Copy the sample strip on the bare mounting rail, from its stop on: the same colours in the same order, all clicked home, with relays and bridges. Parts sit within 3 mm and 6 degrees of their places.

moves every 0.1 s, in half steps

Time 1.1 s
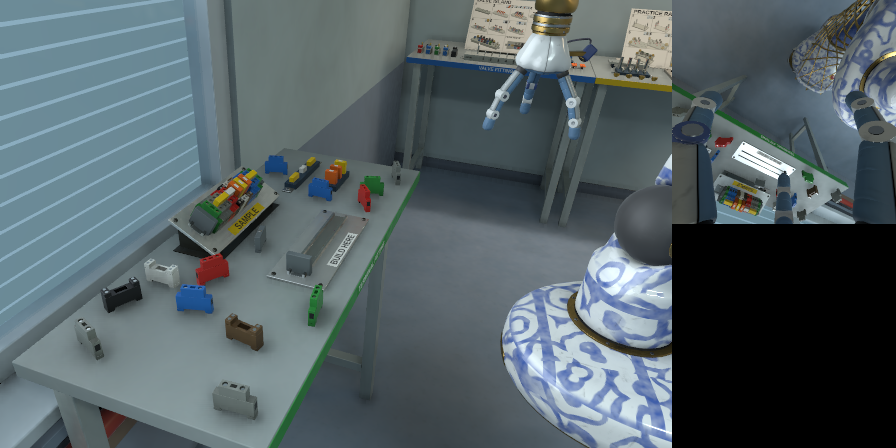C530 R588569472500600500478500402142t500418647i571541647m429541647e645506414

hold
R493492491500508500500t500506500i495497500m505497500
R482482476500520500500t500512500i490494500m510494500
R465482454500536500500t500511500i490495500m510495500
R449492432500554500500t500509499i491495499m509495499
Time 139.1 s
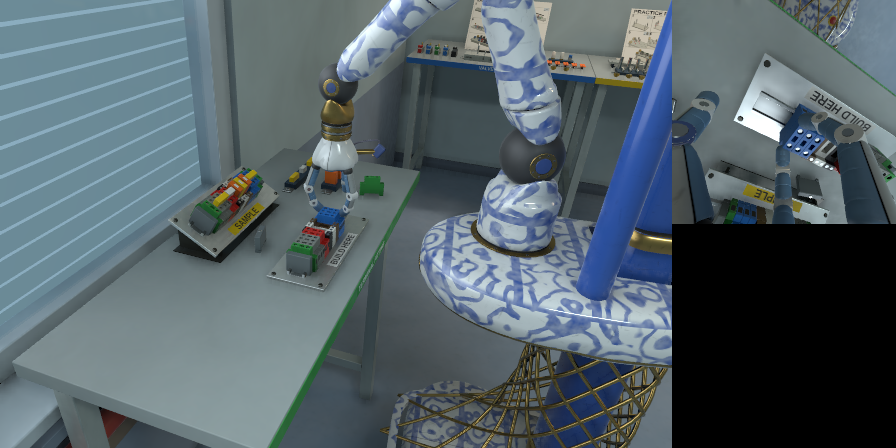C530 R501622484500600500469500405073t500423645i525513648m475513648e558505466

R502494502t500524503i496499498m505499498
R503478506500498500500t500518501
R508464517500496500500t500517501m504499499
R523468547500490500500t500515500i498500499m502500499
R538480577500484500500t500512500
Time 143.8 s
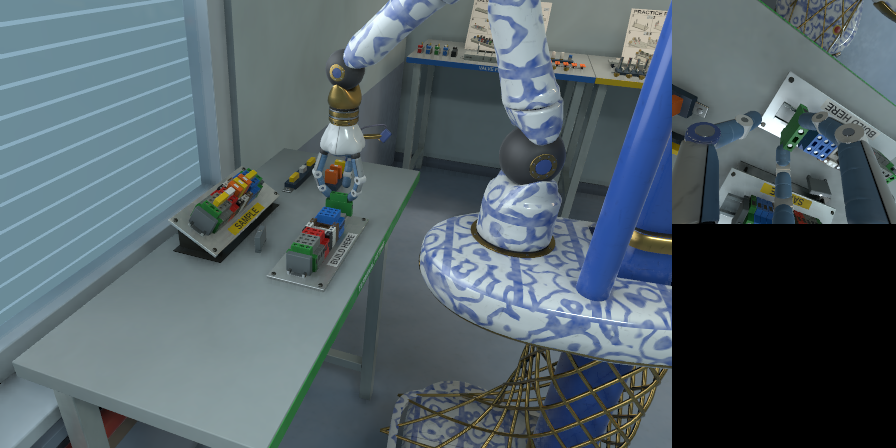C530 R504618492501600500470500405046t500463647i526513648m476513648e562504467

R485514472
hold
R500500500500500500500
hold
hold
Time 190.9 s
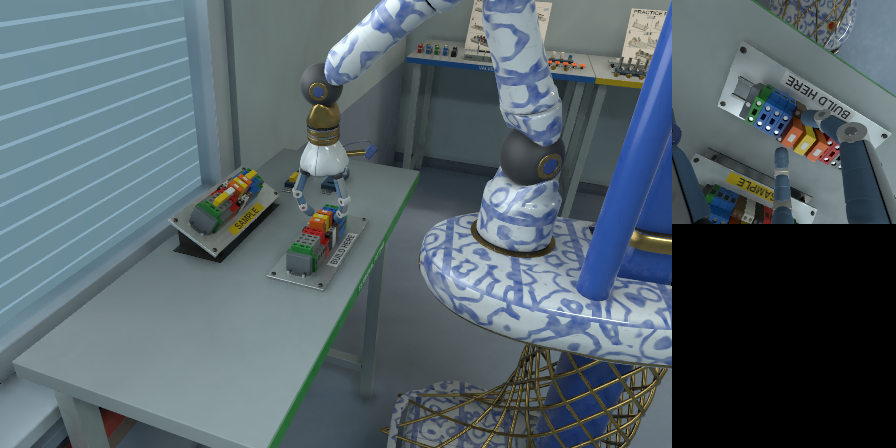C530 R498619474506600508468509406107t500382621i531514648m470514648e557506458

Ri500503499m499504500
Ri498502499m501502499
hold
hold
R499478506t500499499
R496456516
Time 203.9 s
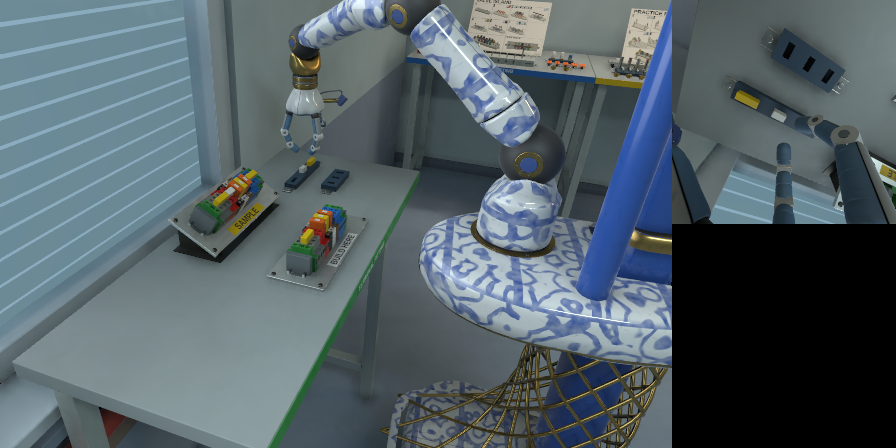C530 R482617551501600499468499405094t500381620i520511647m480511646e534527493

R499558532
R499534510
R500510502
R500500498
R498500498500500500500
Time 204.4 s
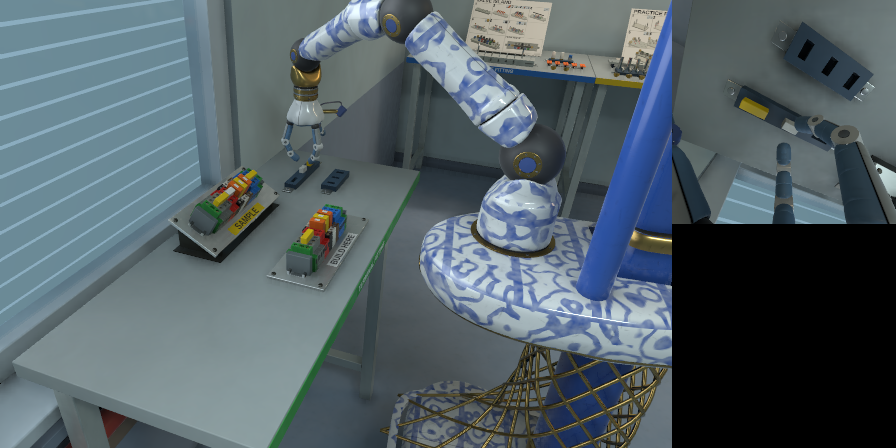C530 R482624554500600500467500405094t500381620i520511647m480511646e532532497

hold
R500500500
hold
R500510498
R500522498500502500500
R500526500
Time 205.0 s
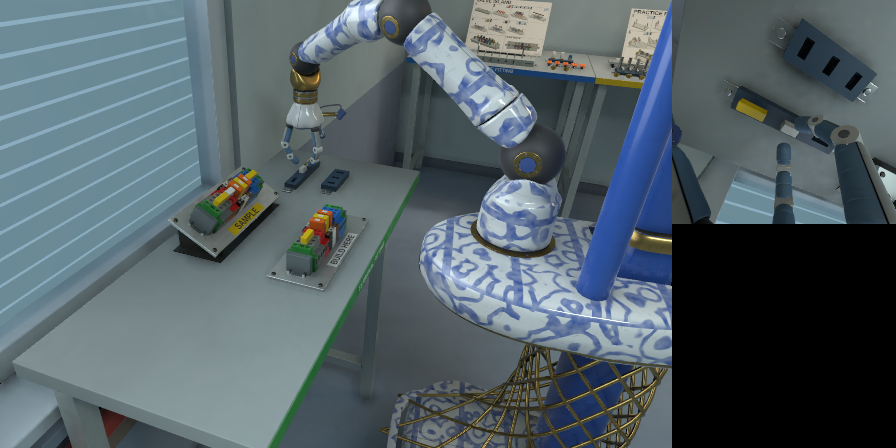C530 R481626553500600500467500406094t500381620i520511647m480511646e531533497

R500522500
R500514500
hold
hold
hold
Ri496498501m504498501
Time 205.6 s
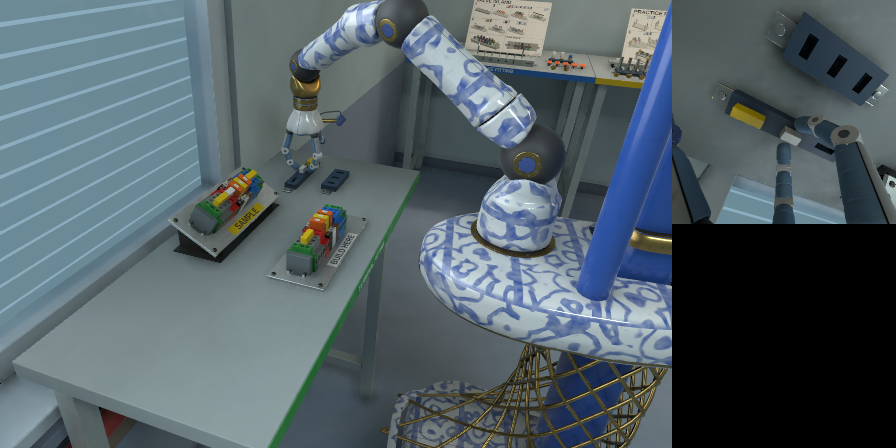C530 R481629553500600500467499406094t500381620i520511647m480511646e530534498

hold
hold
Ri496498501m504498501
Ri496498500m504498500
Ri496498500
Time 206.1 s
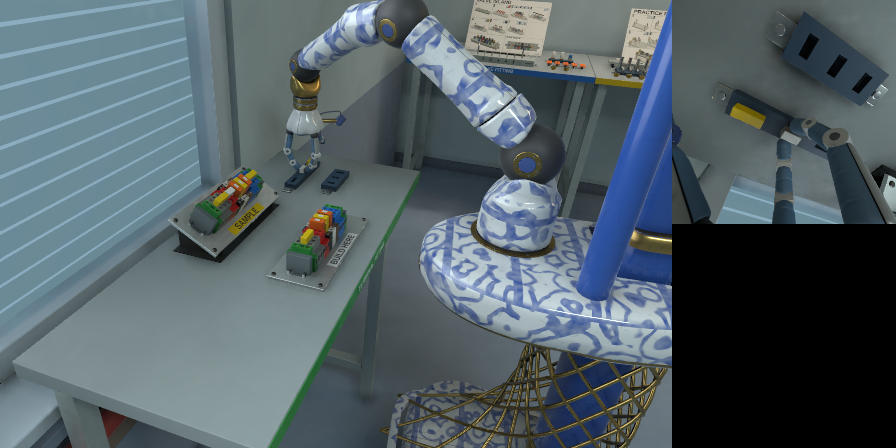C530 R481629553500600500467499406085t500381620i514508648m486508648e530534498

Ri495497499m504498500
Ri495497499m504498500
Ri494497498
Ri494497498m504498500
Rm505498499
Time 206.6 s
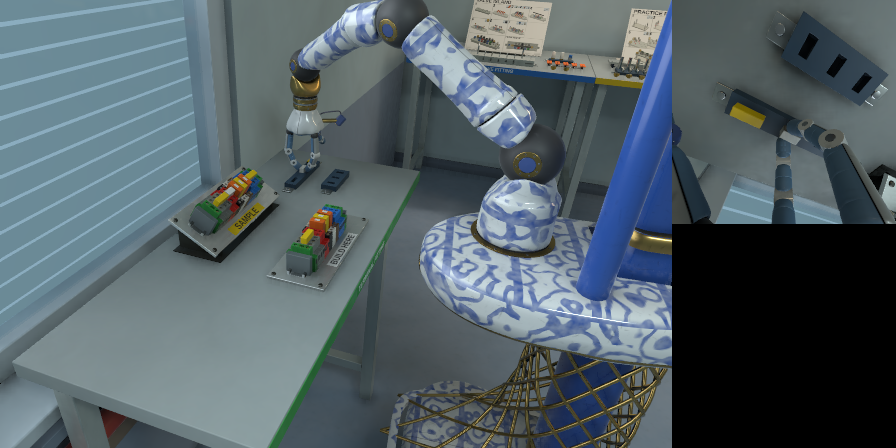C530 R481629553500600500467499406082t500381620i511506648m487507649e530534498

hold
R502496500
R500476500
R500448500
R500420500
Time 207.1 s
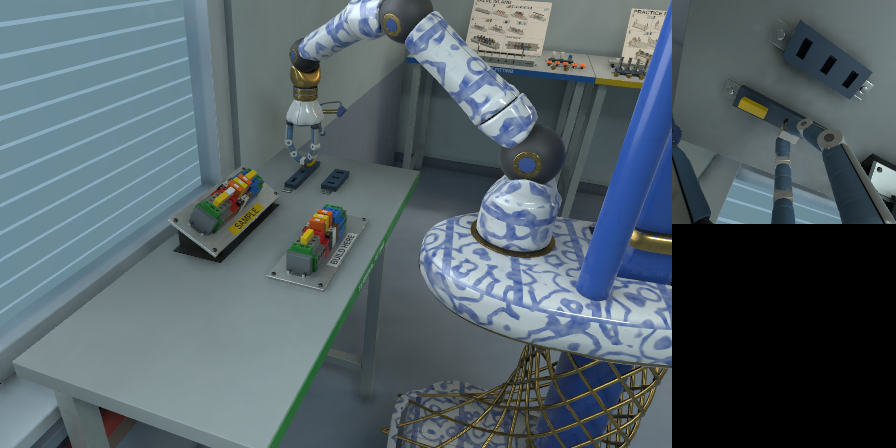C530 R482621553500600500467500406081t500381620i511505648m487506649e532531497

R501406494
R502422462
R508450426e522452442
R510474405
R511492397
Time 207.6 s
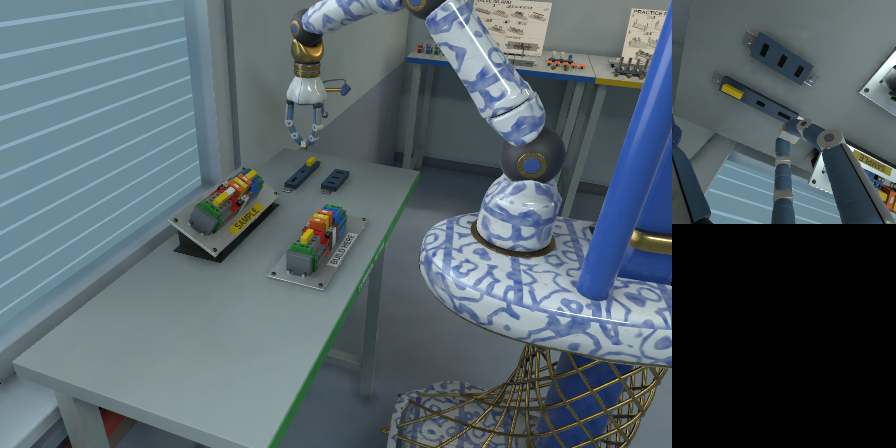C530 R484606536499600500467500406081t500381620i511505648m487506649e539519486

R512498393
R512500393
R510500390
R510500390
R512500393
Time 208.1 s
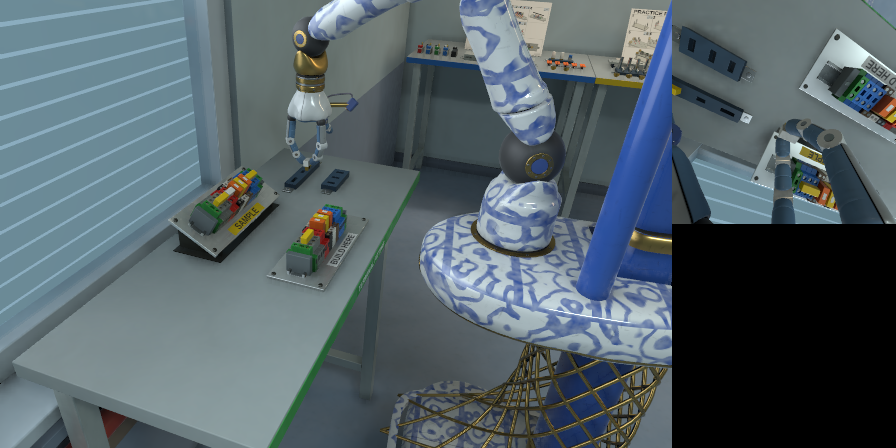C530 R487606506500600501467500406081t500381620i511505648m487506649e550509471

R512500393498498500500
R512500393
R512500393
R512500393
R510500392
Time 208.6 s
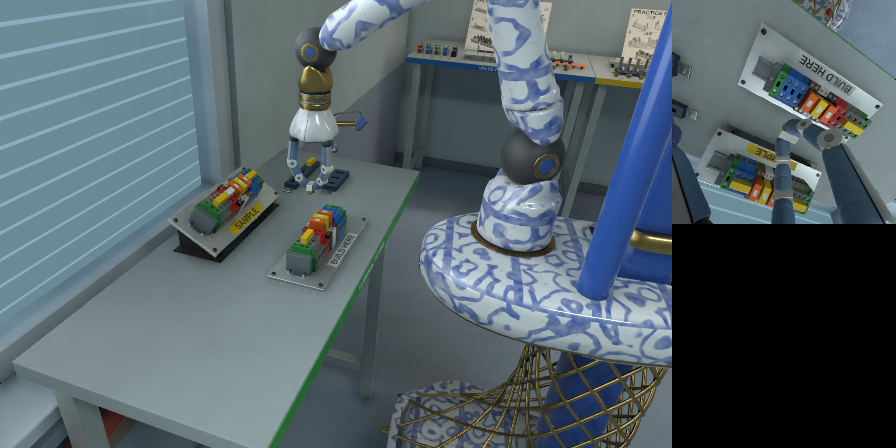C530 R491606477500600501467500405081t500381620i511505648m487506650e560505463

R512504393
R511512401
R506532440
R502548480e476510483
R500534498
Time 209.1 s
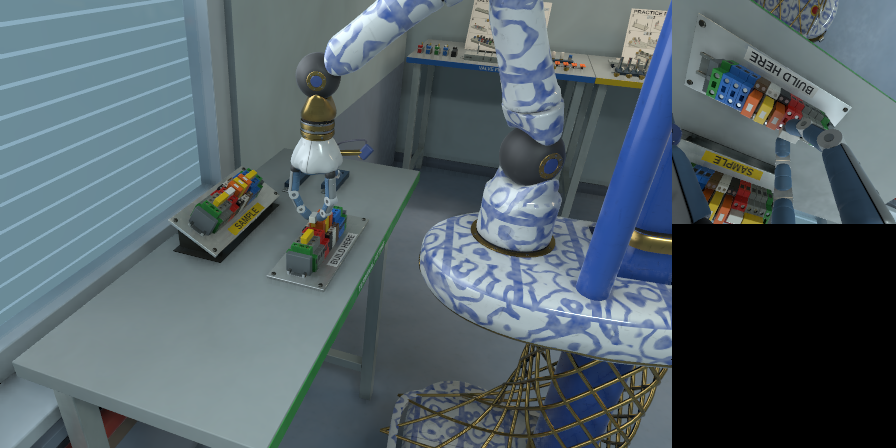C530 R493614460500600500468500405081t500381620i511505648m487506650e560505458

R500510502
R502500502498500500500
hold
hold
R500504498506504501500
